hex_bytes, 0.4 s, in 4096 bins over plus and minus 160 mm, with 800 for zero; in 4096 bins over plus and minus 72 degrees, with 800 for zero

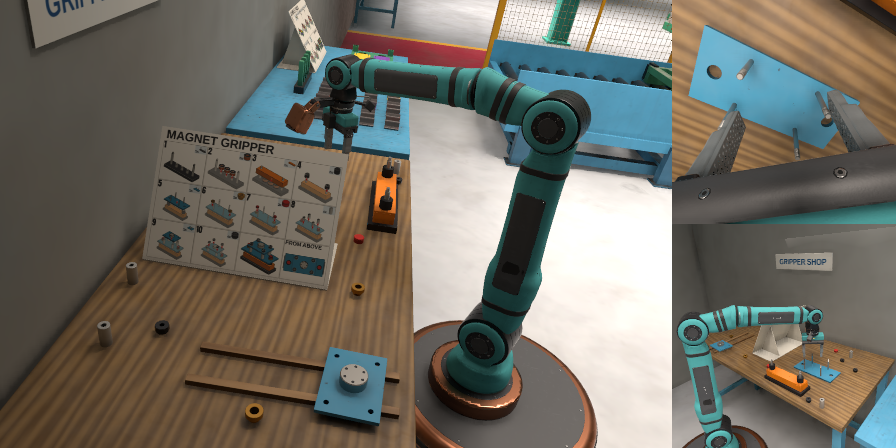R 69 618 1422, 1 100 0, 54 0 -84, 79. Base. Camera 745, 6 52 85, 99 -11 0

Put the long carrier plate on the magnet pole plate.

71C7778C57FD7FD83B47F800800800
